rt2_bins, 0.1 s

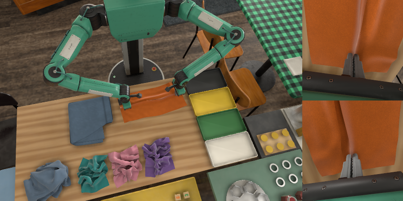R 494 -159 20, 0 0 -100, 100 7 0, 2. L 480 196 21, 0 0 -100, -100 -8 0, 2. Base. Camera 1034 -170 1293, -39 13 -91, 25 97 3

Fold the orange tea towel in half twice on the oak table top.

0 125 127 135 128 128 126 248 127 128 135 128 128 126 248 128 128 128
